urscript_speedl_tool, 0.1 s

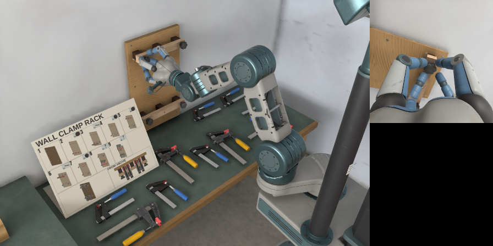R -137 701 1290, -66 0 76, 34 -89 30, 35, tips 0 -26 157, 26 0 157, 0 28 157, -27 0 157. Base. Camera 1119, 0 61 79, 100 0 0

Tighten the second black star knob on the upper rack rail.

speedl(in_tool([0.001, 0.005, 0.005, -0.03, -0.01, -1.96]), a=5)
rq_move(201)
set_thumb([0.000, 0.000, 0.000])
set_index([0.000, 0.000, 0.000])
set_middle([0.000, 0.000, 0.000])
set_ring([0.000, 0.000, 0.000])
set_base([0.000, 0.000, 0.00])
